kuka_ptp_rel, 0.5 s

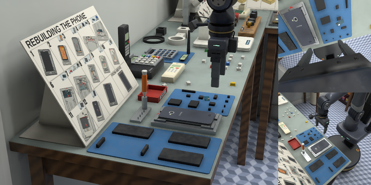R joints 8 18 98 0 64 -8, 428 -55 110, -1 0 -100, 0 -100 0, 87. Torso joints 380. Base. Camera 253 1055 537, 32 -86 -39, -94 -34 -2

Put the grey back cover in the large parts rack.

PTP_REL {A1 -10.87, A2 11.12, A3 -7.36, A4 -0.31, A5 -4.10, A6 11.04}
GRIP(83.0)
